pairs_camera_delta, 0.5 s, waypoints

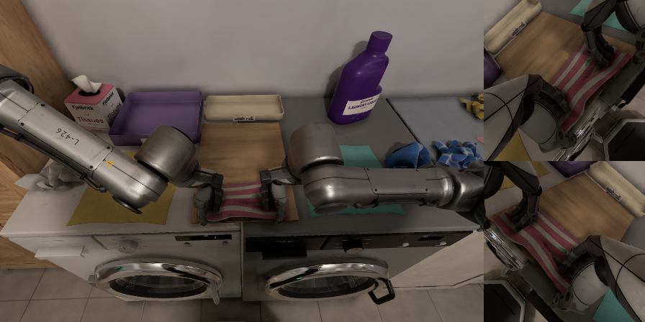R 77 121 574, 0 90 44, -27 -42 87, 39, tips 14 23 134, 25 79 135, 6 78 135, -11 79 131. L -79 126 571, 0 90 44, -27 42 -87, 39, tips 14 -23 134, 25 -77 135, 6 -79 135, -11 -79 131. Base. Head 0 49. Camera 552, 0 -66 -75

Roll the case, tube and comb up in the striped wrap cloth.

R: position x=+0 y=+6 z=-4 rotation rx=-0.3 ry=-0.1 rz=-0.1 grip=+1 thumb thumb_x=+0 thumb_y=+0 thumb_z=+0 index index_x=+0 index_y=+0 index_z=+0 middle middle_x=+0 middle_y=+0 middle_z=+0 ring ring_x=+0 ring_y=+0 ring_z=+0 | L: position x=-1 y=+6 z=-3 rotation rx=-0.5 ry=-0.1 rz=+0.1 grip=+3 thumb thumb_x=+0 thumb_y=+0 thumb_z=+0 index index_x=+1 index_y=-5 index_z=+0 middle middle_x=+0 middle_y=+0 middle_z=+0 ring ring_x=+0 ring_y=+1 ring_z=+0 | base forward=+0 left=+0 turn_left=+0.0 | head pan=+0.3 tilt=+0.4
